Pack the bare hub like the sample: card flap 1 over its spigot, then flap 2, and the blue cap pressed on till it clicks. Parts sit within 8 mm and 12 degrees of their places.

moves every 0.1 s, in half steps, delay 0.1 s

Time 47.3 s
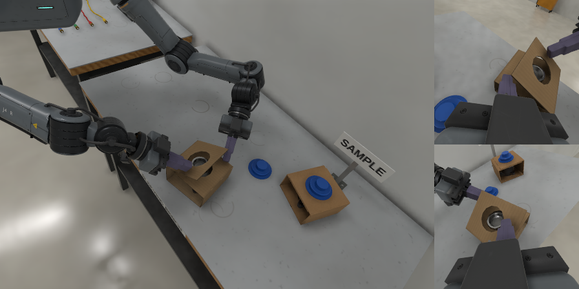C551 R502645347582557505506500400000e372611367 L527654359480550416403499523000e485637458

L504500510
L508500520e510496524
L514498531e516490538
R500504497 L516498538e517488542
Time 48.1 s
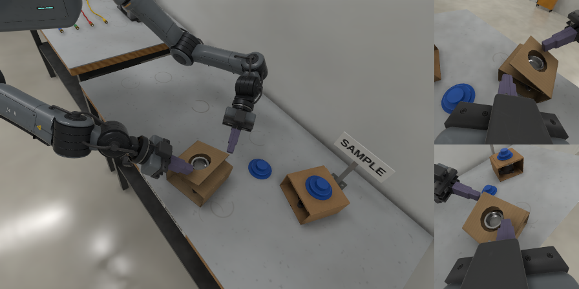C551 R503648346582557505506500400000e374610368 L530654368480550416403499523000e489634468

R518522496499502499500e528458508 L500500500
R511514494e521456499
R500510489499500501500e513468496
Re506486497
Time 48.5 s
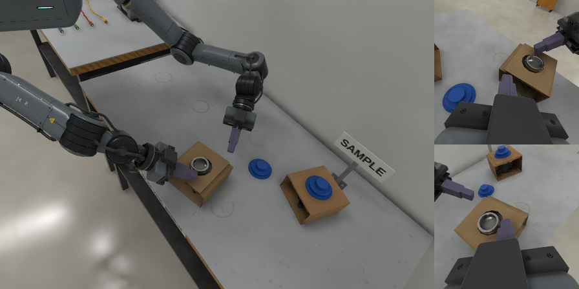C551 R506652344582557504505500400000e380601370 L531654368480550416403499523000e489634468

R497504500501500501500
hold
hold
L501500501501498499540
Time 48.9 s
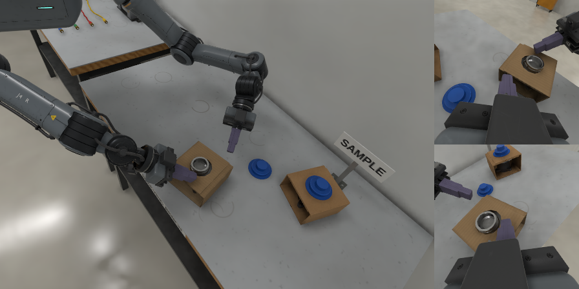C551 R506653343582557504505500400000e380599370 L530654368480550416403499523000e489634468

R493500504500498500500 L506498500503488500540e494506514
R486498508 L510496499506476503540
R479500510 L516492499508464503540
R476502513 L523488497508454503540
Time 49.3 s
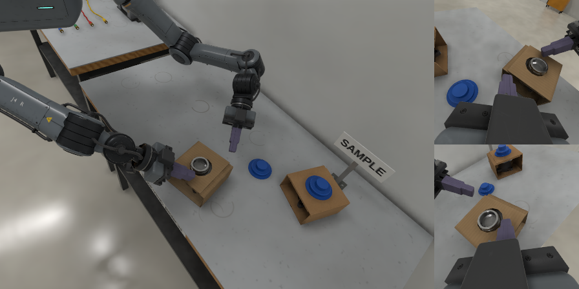C551 R504652345582557505506500400000e377601367 L532653368490553416401497510000e487635471

R477504514 L525488500510450501540
R479504516 L524488501510448501530
R479504516 L523488503508450503500
R479504516 L523486503508450503500
